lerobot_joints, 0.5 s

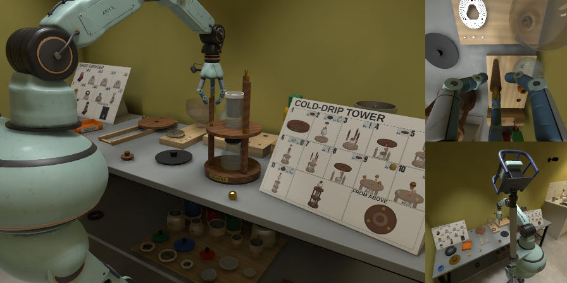R joints 5 48 66 1 59 25, 618 -53 186, 0 0 -100, 87 -50 0, 36, tips 0 -26 147, 23 13 147, -23 13 147. Torso joints 280. Base. Camera -472 -760 473, 79 51 -34, 54 -84 0
{"j1.pos": 4.8, "j2.pos": 48.1, "j3.pos": 65.9, "j4.pos": 0.9, "j5.pos": 58.6, "j6.pos": 24.8, "grip.pos": 25, "thumb_x.pos": 0.0, "thumb_y.pos": -25.7, "thumb_z.pos": 146.8, "index_x.pos": 22.7, "index_y.pos": 13.2, "index_z.pos": 146.8, "middle_x.pos": -22.5, "middle_y.pos": 13.1, "middle_z.pos": 146.6, "t1.pos": 280.0, "forward.pos": 0.0, "left.pos": 0.0, "turn_left.pos": 0.0}

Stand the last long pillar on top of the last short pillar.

{"j1.pos": 4.8, "j2.pos": 48.2, "j3.pos": 66.0, "j4.pos": 0.9, "j5.pos": 58.3, "j6.pos": 24.8, "grip.pos": 20, "thumb_x.pos": 0.0, "thumb_y.pos": -23.5, "thumb_z.pos": 146.8, "index_x.pos": 19.6, "index_y.pos": 11.1, "index_z.pos": 146.8, "middle_x.pos": -19.5, "middle_y.pos": 11.1, "middle_z.pos": 146.6, "t1.pos": 280.0, "forward.pos": 0.1, "left.pos": 0.0, "turn_left.pos": 0.0}
